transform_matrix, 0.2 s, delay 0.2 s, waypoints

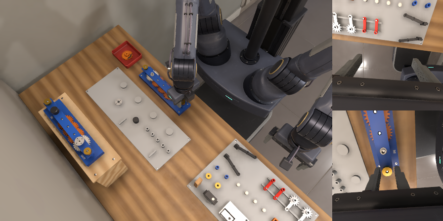R 393 -21 70, -1 0 -100, -99 14 1, 30. L 342 355 170, 0 0 -100, 0 -100 0, 110. Base. Camera 723 279 990, -26 -32 -91, -71 70 -4
right matrix: -0.138 -0.990 -0.006 0.393 -0.990 0.138 -0.003 -0.021 0.004 0.006 -1.000 0.070; gripper: 0.030
left matrix: 1.000 0.000 -0.002 0.342 0.000 -1.000 -0.002 0.355 -0.002 0.002 -1.000 0.170; gripper: 0.110
base: 0.000 0.000 0.000

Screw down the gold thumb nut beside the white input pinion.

right matrix: 0.657 -0.754 -0.002 0.394 -0.754 -0.657 0.000 -0.022 -0.002 0.002 -1.000 0.070
left matrix: 1.000 0.000 -0.001 0.342 0.000 -1.000 -0.001 0.355 -0.001 0.001 -1.000 0.170
